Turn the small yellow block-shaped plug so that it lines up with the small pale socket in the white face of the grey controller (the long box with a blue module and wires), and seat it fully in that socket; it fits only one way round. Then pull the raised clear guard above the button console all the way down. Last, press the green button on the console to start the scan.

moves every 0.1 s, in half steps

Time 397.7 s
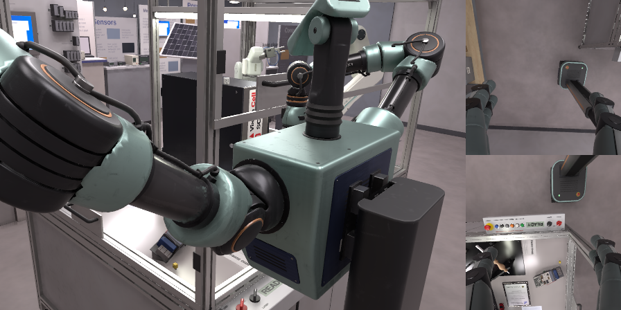C518 R545592526500600501433501426126t500425646i512574647m488574647e622518512 L407554372501600500566499576126t500575645i512426647m488426647e461525323

R502498499t500501500i500499500m500499500 L504498498
R493486494499498507500t500505500i500495500m500495500
R476466487497496521500t500506500i500495500m500495500
R456442477494492538500t500511500i500489500m500489500
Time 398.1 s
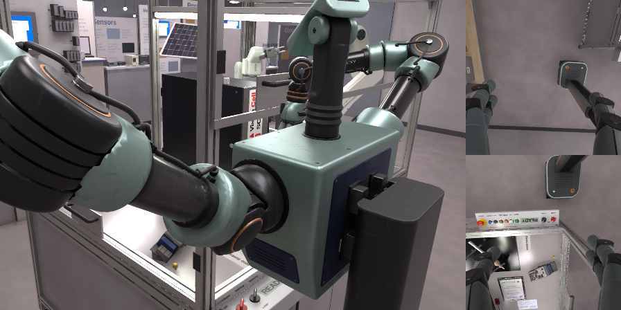C518 R541588524490600500435493424120t500431646i512568647m488568647e623518510 L406554372501600500566499576126t500575645i512426647m488426647e461525323

R441422468491488551500t500510500i500489500m500489500
R432406463489484561500t500509500i500489500m500489500
R432400463488482563500t500506499i500490499m500490499
R436396464488480563500t500505499i500490499m500490499
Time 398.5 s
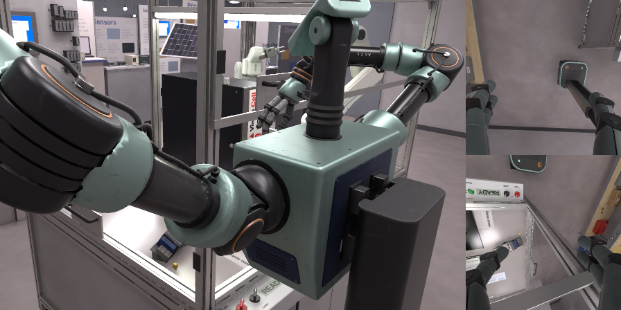C518 R526568517450586489454463419095t500442646i512554647m488554647e631525508 L407554372501600500566499576126t500575645i512426647m488426647e461525323

R439394465486480564500t500506500i500489500m500489500
R447394467485482562500t500507500i500488500m500488500
R452390469486482564500t500508500i500487500m500487500
R459384475486484564500t500509500i500488500m500488500
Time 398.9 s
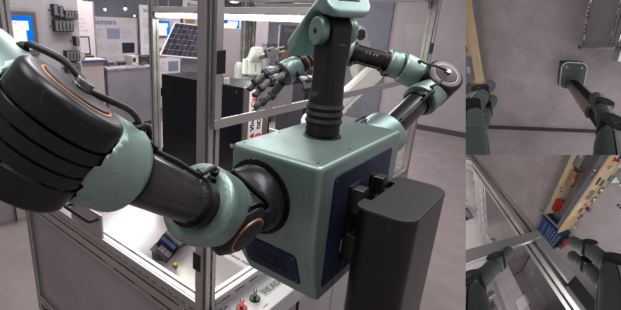C518 R514545510421555473487441420073t500450645i512540646m488540646e635536513 L407554372501600500566499576126t500575645i512426647m488426647e461525323

R468380480487486566500t500509500i500488500m500488500
R478376491487488566500t500509500i500488500m500488500
R487374500485490567500t500508500i500488500m500488500
R495390504486494560500t500511500i500495500m500495500
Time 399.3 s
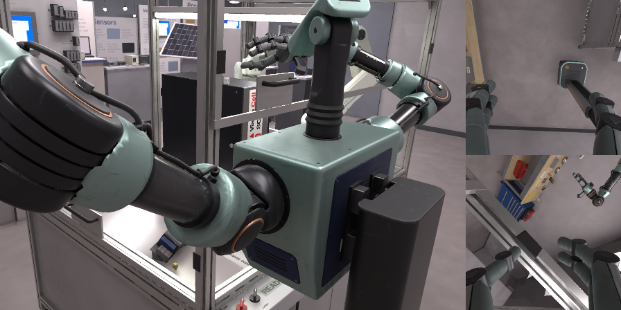C518 R510519508408511463522436427048t500461646i512526647m488526647e634547521 L407554372501600500566499576126t500575645i512426647m488426647e461525323

R502416504491498546500t500512500i500495500m500495500
R504448503494500529500t500512500i500496500m500496500
R502478499497500512500t500502500i500499500m500499500e495510509
Rt500506498i500493498m500493498e500498500
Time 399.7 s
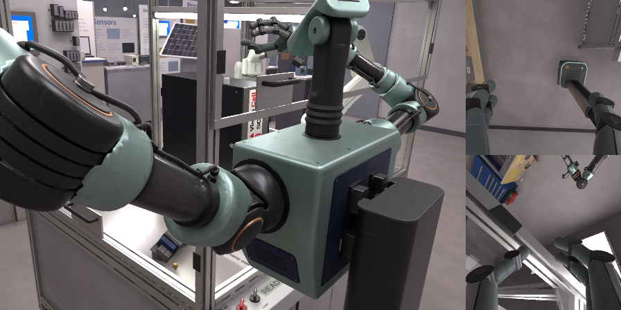C518 R510509509408494463533438429035t500471646i512523647m488523647e630555527 L407554372501600500566499576126t500575645i512426647m488426647e461525323

Rt500505500i500499500m500499500
R503498496t500507499i500496499m500496499
Rt500513497i500492498m500492498
Rt500501500i500499500m500499500
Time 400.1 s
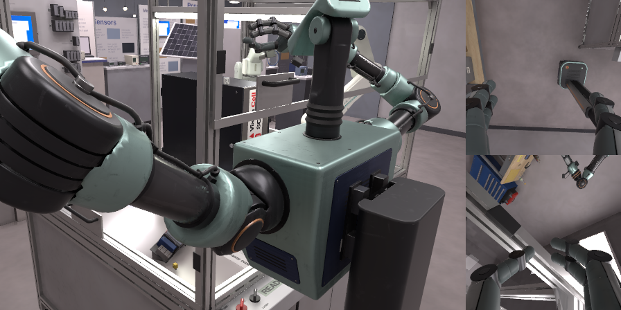C518 R510509508408493463533438429017t500482643i512516645m488516645e631555527 L407554372501600500566499576126t500575645i512426647m488426647e461525323

R503504501i500504501m500504501e499508503 L502504499
R502512499e499516503 L502510499e500512500
R503520496e500522500 L502518499e500520500
R503526496t500499501e500528500 L504526498e501528502
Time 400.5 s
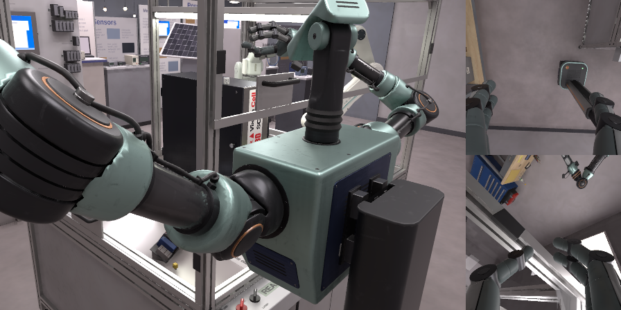C518 R510513509408493463533438429027t500478645i512522646m488522646e630557527 L407557372501600500566499576126t500575645i512426647m488426647e461527323

R504534498e497542504 L503534496e500538500
R504542498e492556511 L503542496e499546498
R504550498e488568517 L502550499e496552497
R504552498e485568516 L502552499e496554495
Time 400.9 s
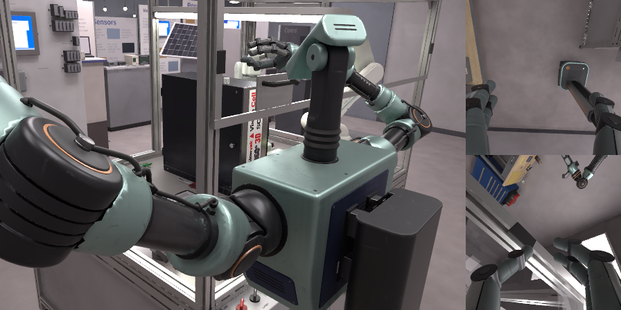C518 R510522509408494462533438429028t500477646i512522646m488522646e629569529 L407567372501600501566499575126t500575645i512426647m488426647e461536323

R504550498e493556508 L502548499e496552497
R505550497e499550503 L504548498e499550498
R505548497e498548501 L504546498e499548498
R505546497e500546500 L503546496e500548500
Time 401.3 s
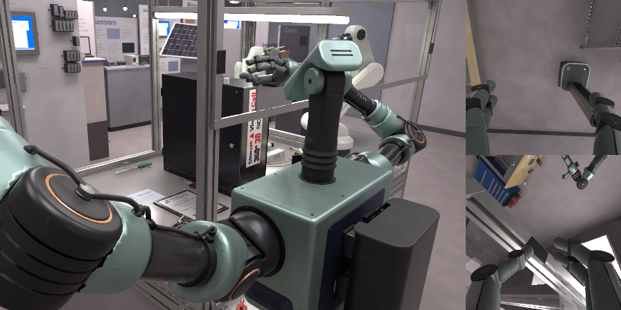C518 R509533509408494462533438429028t500477646i512522646m488522646e628581530 L407577372501600501566499576126t500575645i512426647m488426647e460547322

R505544497e501542497 L501542497e501542502
R505550497e497550504 L502548499e497548499
R504550498e497550504 L502548499e499550498
R504544500e503540496 L502542499e500544500
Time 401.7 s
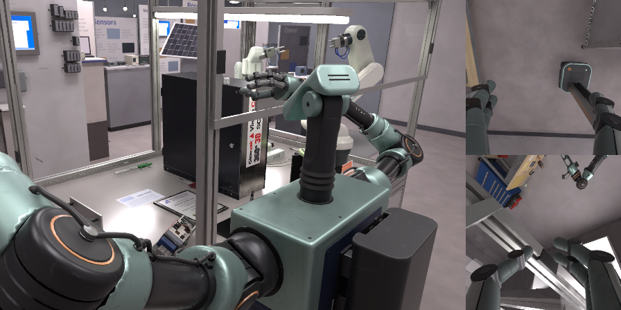C518 R509543509408494462533438429028t500477646i512522646m488522646e628591530 L407587372501600500566499576126t500575645i512426647m488426647e460558322

R506544499e505538496 L504540498e503542501
R505546497e500544500 L504544498e500546500
R505548497e498548501 L504548498e499550498
R504548498e498546501 L502546499e499548498
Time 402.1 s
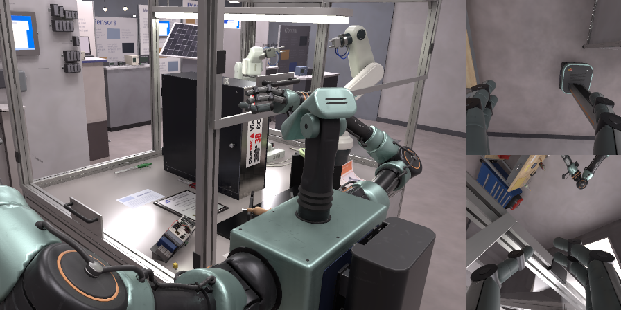C518 R510553509408494462533438429028t500477646i512522646m488522646e628600530 L407597372501600500566499576126t500575645i512426647m488426647e461567323

R504548498e500546500 L502546499e499548498
R504546498e500544500 L502544499e500546500
R505548497e497548504 L503548496e497550499
R505548497e498548501 L503546496e499550498
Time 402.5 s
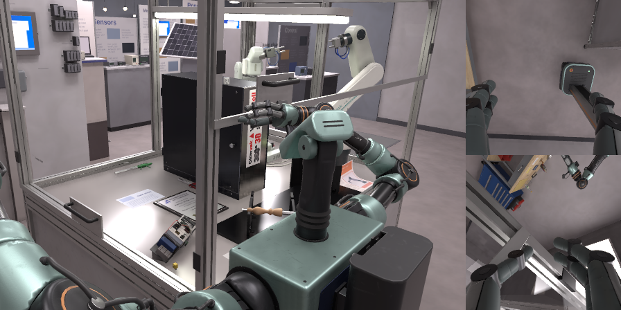C518 R509561509408494462533438429028t500477646i512522646m488522646e628610530 L407606372501600500566499576126t500575645i512426647m488426647e461577323

R505548497e498548501 L502546499e499548498
R504546498e500544500 L502544499e500544500
R504546498e502542499 L502544499e500546500
R504546498e502544499 L504544498e500546500
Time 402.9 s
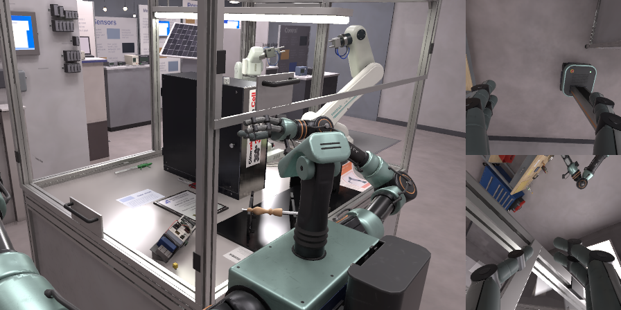C518 R509573509408494462533438429028t500477646i512522646m488522646e628620530 L407617372501600500566499576126t500575645i512426647m488426647e461587323

R505548497e498548501 L504546498e499548498
R505548497e498548501 L502546499e499548498
R504544498e503540496 L502544499e500546500
R504538500e513524485 L502538499e504538503
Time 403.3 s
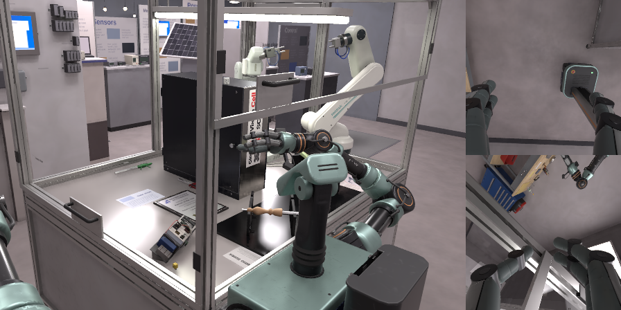C518 R509582508408494462533438429028t500477646i512522646m488522646e628630530 L407627372501600500566499575126t500575645i512426647m488426647e461597323

R504530498e519506475 L503528496e507528506
R504522498e512506483 L503520496e504520503
R504512498e503510496 L502510499e501512502
R502504499 L500504500
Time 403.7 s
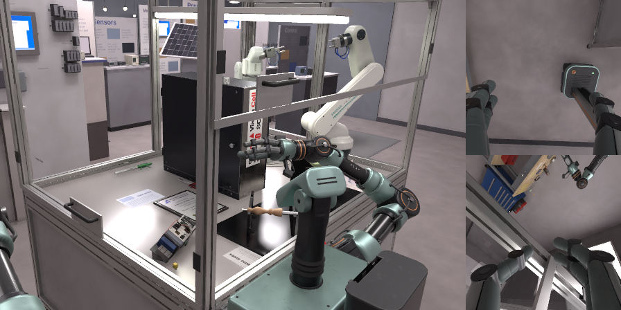C518 R510587508408493463533438429028t500477646i512522646m488522646e631632527 L407631372501600500566499576126t500575645i512426647m488426647e462601323

hold
hold
L504500498
L504500498
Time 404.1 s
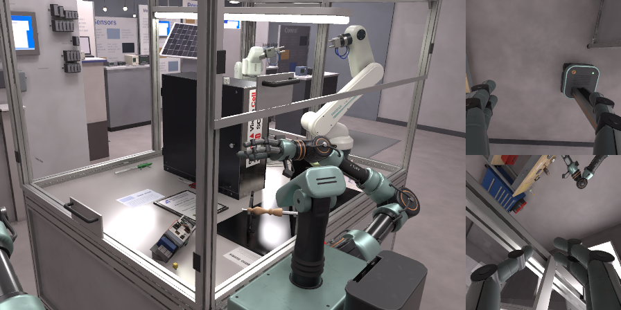C518 R510586509408493463533438429028t500477646i512522646m488522646e631632527 L407631372501600500566499576126t500575645i512426647m488426647e462601323

R503498496497496504500
R504492489488484512500
R504486485478472519500e454568548
R506484484473466524500e441584552
